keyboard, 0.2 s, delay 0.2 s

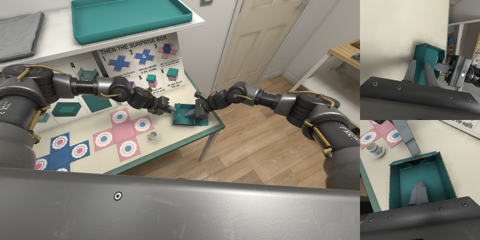R 42 612 405, -72 69 5, 6 0 100, 0. L -45 583 416, 63 75 22, 77 -63 -5, 22. Base. Head 3 59. Camera 635, 0 85 52, 100 0 0

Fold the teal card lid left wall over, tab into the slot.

L> d3 f5 s1 i1 j8
